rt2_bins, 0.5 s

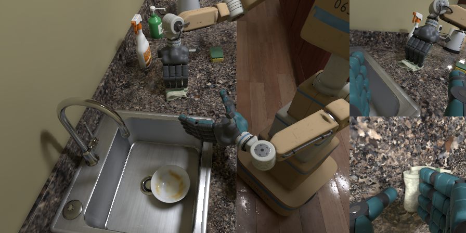R 522 -466 905, 11 13 -99, 57 80 17, 42, tips 0 -35 180, 43 32 183, 14 32 183, -14 32 183, -43 32 183. L 591 -168 991, 0 -99 -11, -97 -2 23, 156, tips 0 97 180, 43 -93 183, 14 -93 183, -14 -93 183, -43 -93 183. Camera 974 258 1650, -32 -56 -77, -81 58 -8

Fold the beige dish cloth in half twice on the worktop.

0 130 131 126 131 126 127 202 128 132 128 128 124 128 128 124 128 128 124 128 128 124 128 128 128 128 128 128 128 0 128 128 128 128 128 128 128 128 128 128 128 128 128 128 128
